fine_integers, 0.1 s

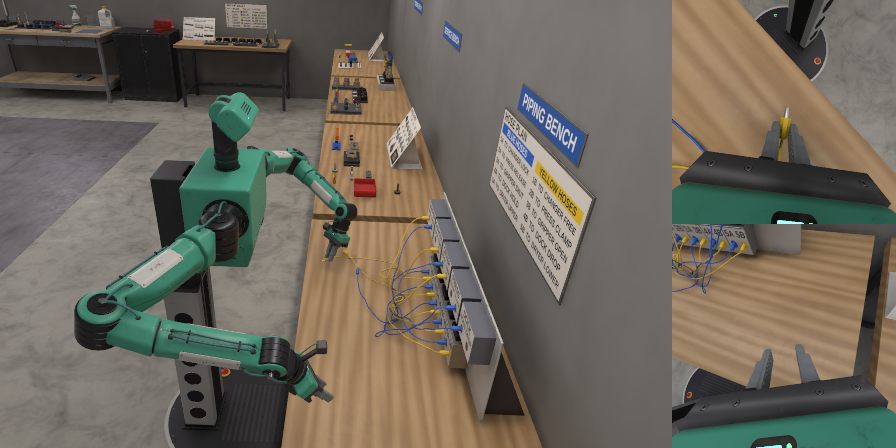R 380 -552 219, 55 27 -79, 43 -90 0, 33. L 376 298 49, -30 -22 -93, -60 80 0, 13. Base. Camera 387 -1402 1184, 1 87 -50, 100 1 3
38043,-55220,21913,-27718,-6241,-9498,3350,37552,29772,4948,8707,-26335,1676,1280,0,0,0

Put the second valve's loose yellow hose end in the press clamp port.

38040,-55229,21907,-27710,-6236,-9499,3350,38351,27016,8398,10456,-25610,1679,0,12,1,0
